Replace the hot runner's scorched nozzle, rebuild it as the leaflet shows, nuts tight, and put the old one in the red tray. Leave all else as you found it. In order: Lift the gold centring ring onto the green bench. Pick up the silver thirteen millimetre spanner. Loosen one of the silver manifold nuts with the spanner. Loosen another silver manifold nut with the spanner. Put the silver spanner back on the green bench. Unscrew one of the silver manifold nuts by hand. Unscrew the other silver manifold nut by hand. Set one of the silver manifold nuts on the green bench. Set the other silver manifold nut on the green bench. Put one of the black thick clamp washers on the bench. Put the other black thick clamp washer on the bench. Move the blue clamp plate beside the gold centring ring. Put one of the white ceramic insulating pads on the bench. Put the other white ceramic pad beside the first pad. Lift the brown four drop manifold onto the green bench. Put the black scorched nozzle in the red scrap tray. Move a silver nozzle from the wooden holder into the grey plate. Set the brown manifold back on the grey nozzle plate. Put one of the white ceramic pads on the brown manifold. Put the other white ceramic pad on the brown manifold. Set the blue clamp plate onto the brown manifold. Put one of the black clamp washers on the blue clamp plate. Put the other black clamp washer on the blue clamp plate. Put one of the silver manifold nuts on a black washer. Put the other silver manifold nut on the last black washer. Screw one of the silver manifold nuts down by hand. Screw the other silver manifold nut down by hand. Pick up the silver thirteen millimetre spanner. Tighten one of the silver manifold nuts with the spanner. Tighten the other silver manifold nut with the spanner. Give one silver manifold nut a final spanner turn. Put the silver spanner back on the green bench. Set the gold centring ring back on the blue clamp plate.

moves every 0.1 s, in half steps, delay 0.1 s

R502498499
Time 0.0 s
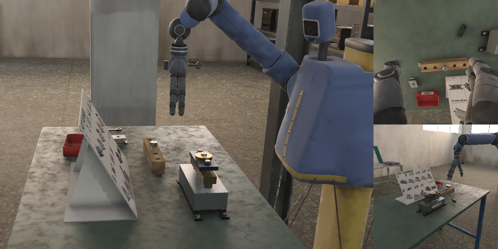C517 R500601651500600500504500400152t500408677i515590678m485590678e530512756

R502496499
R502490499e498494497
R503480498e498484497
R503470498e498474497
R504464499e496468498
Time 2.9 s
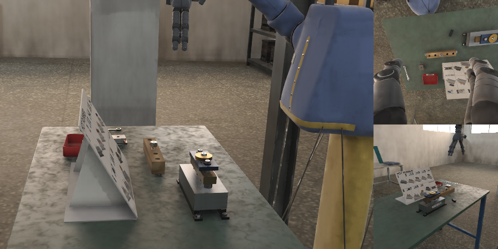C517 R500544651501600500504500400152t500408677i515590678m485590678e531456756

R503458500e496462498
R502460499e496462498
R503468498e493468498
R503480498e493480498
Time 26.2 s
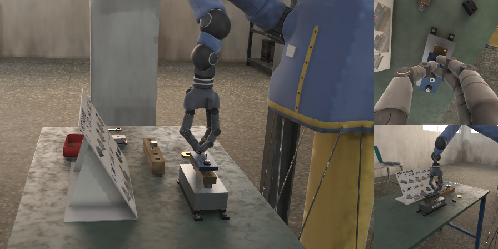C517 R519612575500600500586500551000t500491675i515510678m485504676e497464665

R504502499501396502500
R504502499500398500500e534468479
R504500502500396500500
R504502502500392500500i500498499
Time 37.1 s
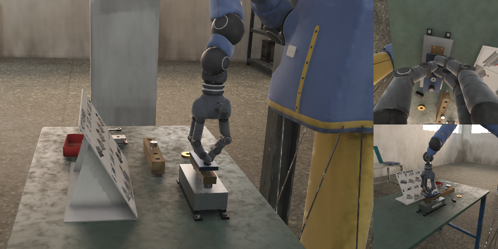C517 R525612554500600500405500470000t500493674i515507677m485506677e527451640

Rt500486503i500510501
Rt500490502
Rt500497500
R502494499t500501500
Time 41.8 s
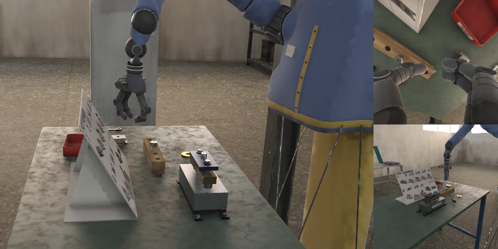C517 R459620659496600503430495571030t500470659i515522660m485523660e485459734

R432520606503530500500t500506500e485558599
R433522603502532503500t500505500e489558591
R434524602502532503500t500501500i500499500m500499500e492558582
R438524600504530502500t500501500i500499500e491572587
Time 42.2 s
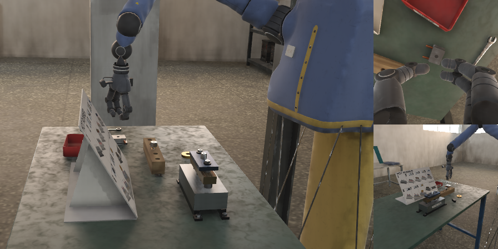C517 R444625681497600505448494585022t500476659i515521660m485521660e483470756

R436530598504528502500e487606602
R434536602501528502500t500502500i500501500m500501500e492630612
R436548601501526502500i500501500m500501500e496624591
R443556593501520502500e499592558
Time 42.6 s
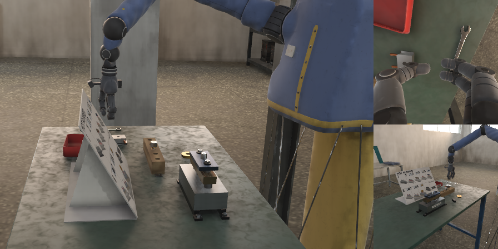C517 R430631703498600506467493594021t500477659i515520660m485520660e482489777

R458554567502510503500e496566528
R475548537e494560515
R491530512e494548509
R500512503
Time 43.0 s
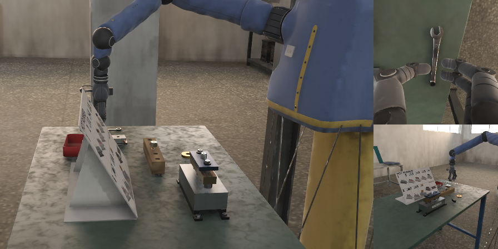C517 R421643718499600507476493597021t500478659i515521660m485521660e482504786

hold
hold
hold
hold
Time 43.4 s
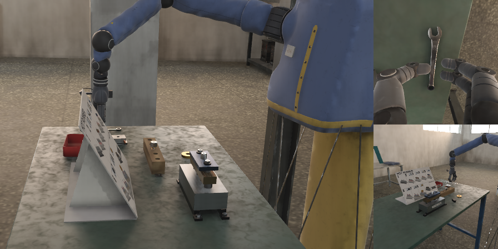C517 R421645719498600507476492597021t500478659i515521660m485521660e482507788

hold
R502496496
hold
hold
hold
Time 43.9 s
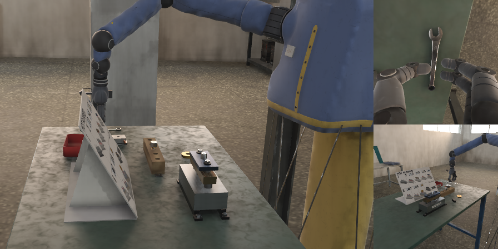C517 R420645718498600507476492597021t500478659i515521660m485521660e482507787

R505510496500504500500e496526501
R508522494e493544500
R508524497502504499500e493538498
R503514498500502500500
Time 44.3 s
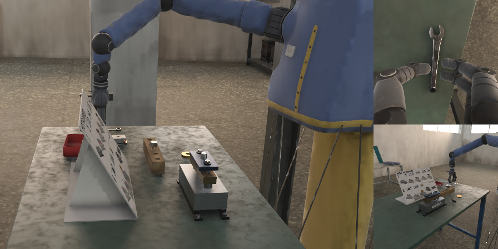C517 R421648718498600508478492597021t500478659i515521660m485521660e481511788

R502506496
R503506498
hold
hold
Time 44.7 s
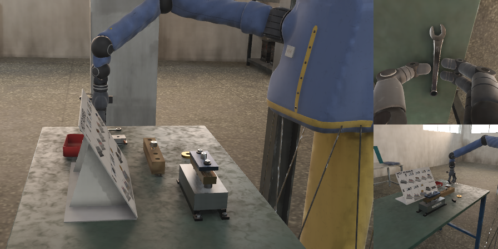C517 R421651717499600508479492597020t500478658i515521660m485521660e481513787

R503500500
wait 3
R503498500t500503501i500496500m500496500
Rt500504500i500495500m500495500
Ri500495500
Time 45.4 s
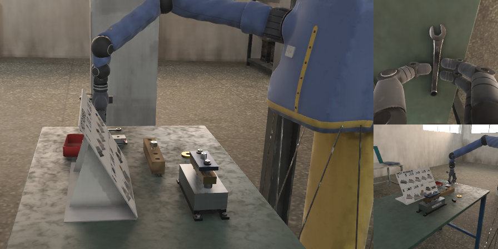C517 R421651718499600507479492597017t500480658i515519660m485519660e481513787

Rt500503500i500495500m500495500
Rt500503501i500495500m500495500
Rt500503501i500495500m500495500
Rt500498500i500499500m500495500
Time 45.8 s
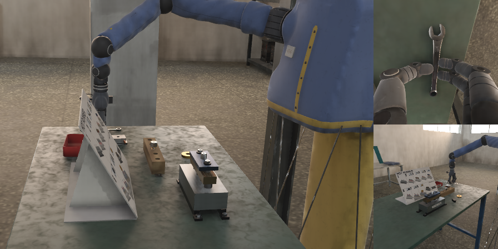C517 R421651718499600508479492597007t500484658i515514660m485513660e481513787

Rt500500499i500499499m500500499
Rt500502498i500498498m500499498
Rm500500499
Rt500503499i500498499m500499500
hold
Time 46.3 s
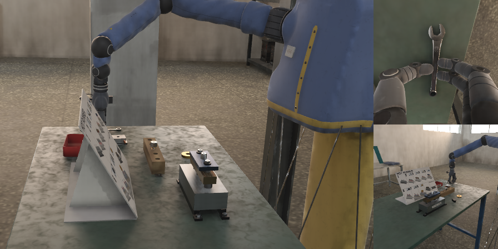C517 R421651718499600508479492597007t500484658i515513660m485513659e481513787

hold
Ri500497499
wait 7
R502494499
R502488499
R503480498
R504476499t500503499i500497499m500497499
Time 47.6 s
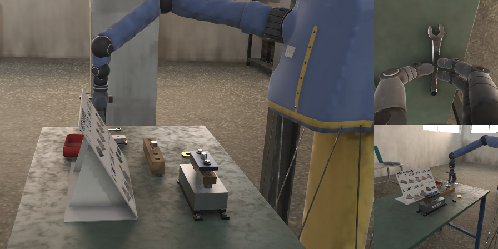C517 R421650718499600508479492597006t500484658i515513660m485513660e481513787

R503476500
R502480499
R500486497
hold
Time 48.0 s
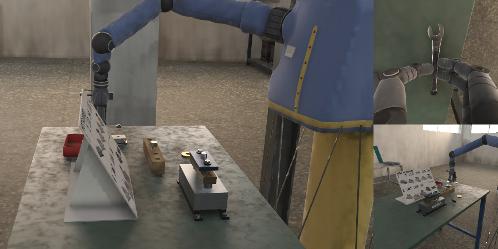C517 R421647718498600508479492597006t500484658i515513660m485512660e482511788

hold
hold
R513490500
R524482499
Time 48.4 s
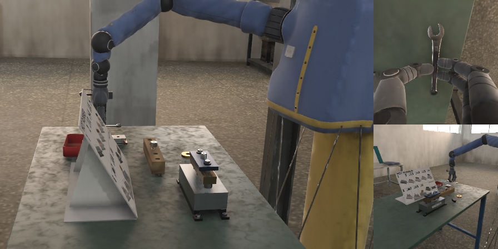C517 R421646718499600508479492597006t500484658i515512660m485512660e482511788

R539472488500504500500
R552466473500508500500
R562462453500518500500
R569462435500528500500e490488477
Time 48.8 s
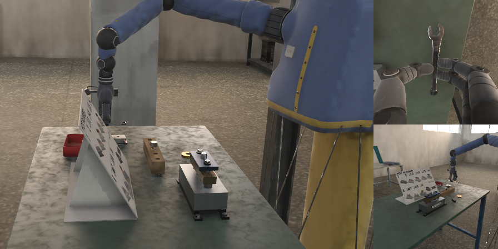C517 R428641715498600508481492598006t500484658i515512660m485512660e483509791

R571464421500532497500e483486460
R572466416500532497500e481488454
R568470414499532498500e481494454
R565470413500532500500e479494448
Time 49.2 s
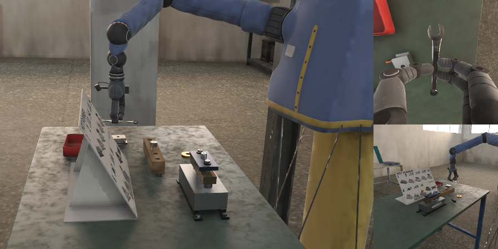C517 R442634700500600508503492600006t500484658i515512660m485512660e481506785

R564472412499532498500e478496444
R564474409499532498500e480476430
R563474407499532498500e482462423
R560472407499532498500e483470425
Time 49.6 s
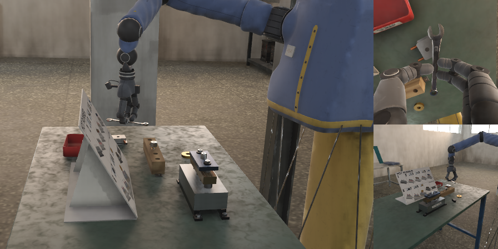C517 R455629682501600507526493596006t500484658i515512660m485512660e476503772

R560474407499532498500e483488428
R558476408499532498500e484494429
R558478408499530498500e488480418
R559478405499530498500e494464409
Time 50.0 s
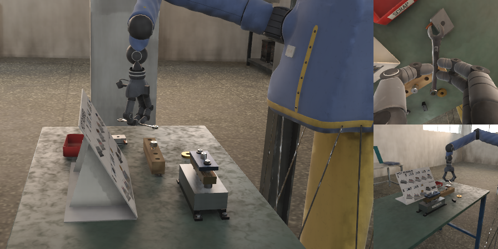C517 R465625664503600507545493589006t500484658i515512660m485512660e473497756

R558478404500530500500e494476412
R557478407500532500500e492496420
R554480406497532500500e495504424
R554480406497530500500e497504420
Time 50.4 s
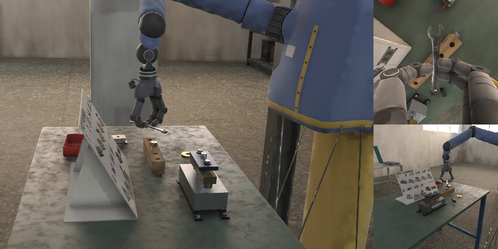C517 R478620642504600506566493574006t500484658i515512660m485512660e471492736

R556482405499530498500e499506416
R555480403500530500500
R554482402500530500500
R552482403498530501500e507504417
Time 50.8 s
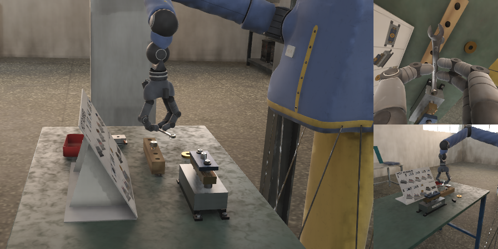C517 R489617622506600505582493557006t500484658i515512660m485512660e471492718

R554484402497530500500e521476409
R554482402497530500500e526472408
R551484401500530500500e521494412
R550484400500530500500e518512414
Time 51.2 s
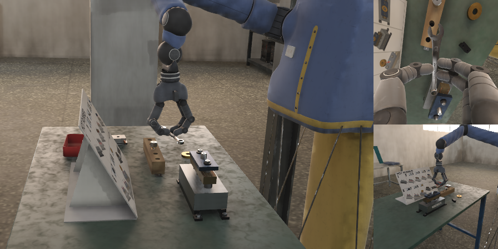C517 R499614601506600503592493538006t500484658i515512660m485512660e475488698

R548486401498530501500e520518414
R548486401498530501500e524514416
R548488401498530501500e528518414
R547490399498530501500e532518413
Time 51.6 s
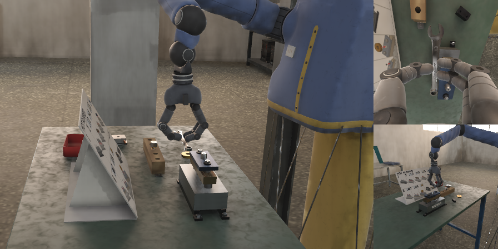C517 R507611583507600502598493519006t500484658i515512660m485512660e479490679

R544492396498530501500e538512411
R542492396498530501500e553488407
R539492395498530501500e555488411
R537496397498528501500e553506415
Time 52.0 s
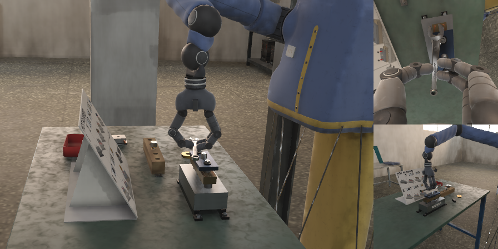C517 R516610561507600501600493497006t500484658i515512660m485512660e488491659

R528502398497522500500e548524418
R518508404497516500500e550528420
R500514424498508501500
R492520446
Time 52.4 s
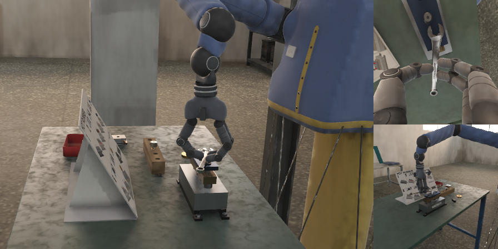C517 R522610537507600499597493478006t500484658i515512660m485512660e499493641

R489520473
R495516494
R500508503
hold
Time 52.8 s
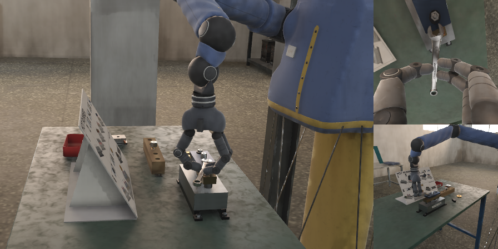C517 R521615529507600499597493477006t500484658i515512660m485512660e503497635

hold
hold
hold
hold
R502498503
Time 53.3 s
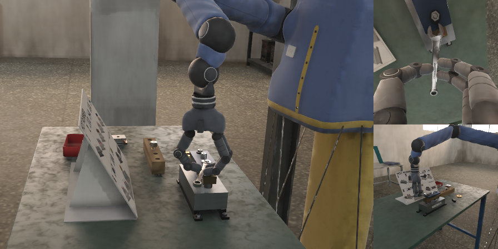C517 R521615530506600499597494477006t500484658i515512660m485512660e503497635

R502498506
hold
hold
hold
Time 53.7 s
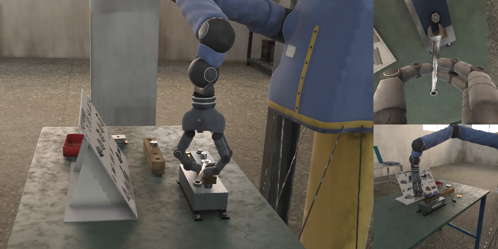C517 R521615530506600499597494477006t500484658i515512660m485512660e502497636

R505498504500500503500
R509498506
R508498507
R506498508
R502500506
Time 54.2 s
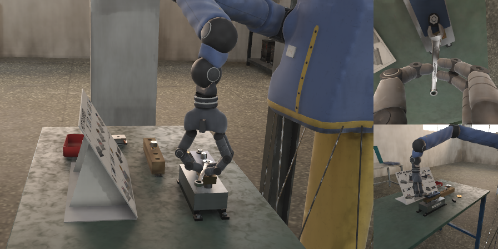C517 R522616531505600498597495477006t500484658i515512660m485512660e502497636

R500502503
R497502502
R497498502501502502500
R491496504501512502500
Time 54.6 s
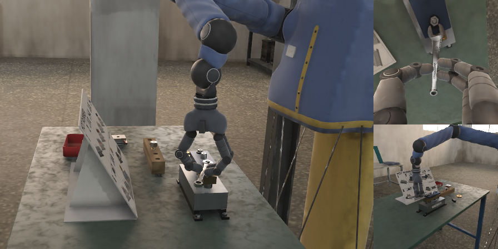C517 R522616532505600499597495477006t500484658i515512660m485512660e502497636

R485496506500522500500
R479498508500528500500
R477498510500530500500
R481498512500530500500
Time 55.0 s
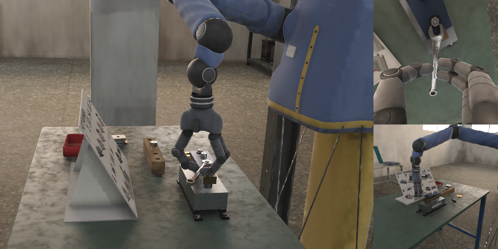C517 R519616532505600498594495467006t500484658i515513660m485512660e500499638

R486498511500528500500
R493498510500516500500
R500496510500506500500
R505496506
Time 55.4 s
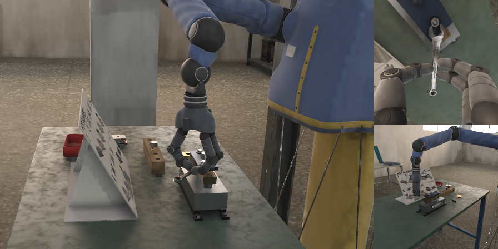C517 R515616534505600498585495448006t500484658i515513661m485512660e497501641

hold
hold
hold
R504498509499498498500t500505498i500494497m500495497
R509498516499494498500t500508496i500492496m500493496
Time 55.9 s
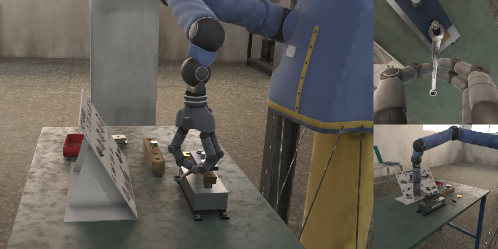C517 R515616535505600498585495447006t500484658i515513661m485512660e496501642

R511498512499488498500
R514496502500482500500t500509495i500491495m500492496
R516496495500474500500e513488488
R522498493500466500500e518484484
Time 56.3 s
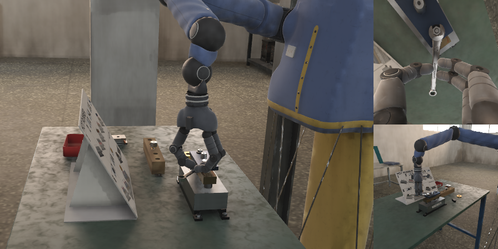C517 R517616537506600497589494454006t500484659i515512661m485512660e496501643

R526498495500462500500
R528498497500460500500
R526496498500462500500
R526496501500462500500
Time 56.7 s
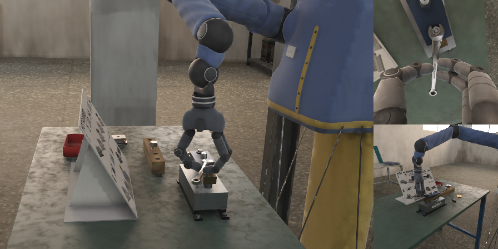C517 R522616535506600499597494478006t500484659i515512661m485512660e499497640

R527498502500462500500
R525498503500462500500
R525496506500462500500
R526496508500462500500
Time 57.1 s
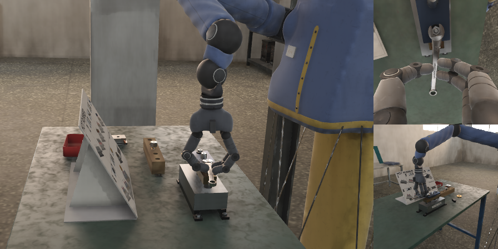C517 R527616535507600500600493505006t500484659i515512661m485512660e502494637

R524498509500462500500
R523498510500462500500e516480491
R522496513500462500500
R524496515500462500500
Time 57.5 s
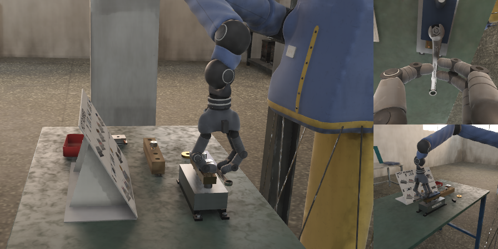C517 R532617536506600502594493533006t500484659i515512661m485512660e505490635

R522498516500462500500
R520498517500460500500
R519496518500462500500
R517496520500462500500
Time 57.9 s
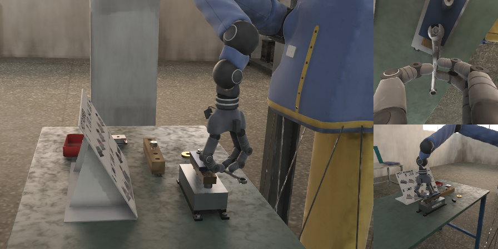C517 R536617539505600504582493558005t500484659i515512660m485512660e508486634

R516498521500462500500
R514496522500462500500
R514496522500462500500e513474500
R512498523500464500500
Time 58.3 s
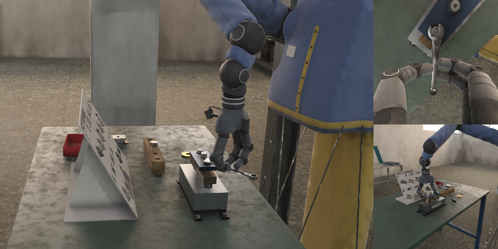C517 R540616542504600505565493575005t500484659i515512660m485512660e510481635

R511496524500462500500
R508496524500462500500
R507498525500462500500
R507498525501462502500
